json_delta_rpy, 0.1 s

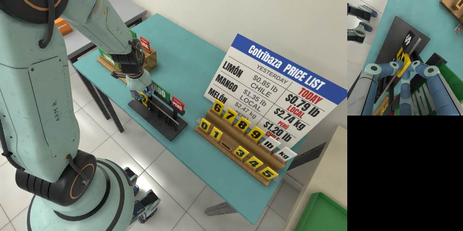R 339 136 935, 13 1 -99, 99 1 13, 0, tips 0 -12 145, 5 4 145, -5 4 145. Base. Camera 70 -254 1561, 38 32 -87, 67 -74 2

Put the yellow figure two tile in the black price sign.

{"arm": {"grip": 0.25}}
